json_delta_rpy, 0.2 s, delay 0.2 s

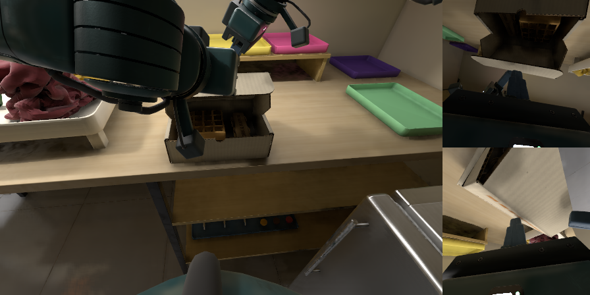R 525 -43 187, 21 43 -88, -89 45 0, 0. L 433 -9 206, 84 -25 -48, 28 96 0, 0. Base. Head -4 42. Camera 113 -6 341, 74 -5 -67, -7 -100 0

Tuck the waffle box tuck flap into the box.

{"left": {"position": {"x": 0.0, "y": 0.1, "z": 0.0}, "rotation": {"roll": 0.0, "pitch": 0.0, "yaw": -0.5}}}
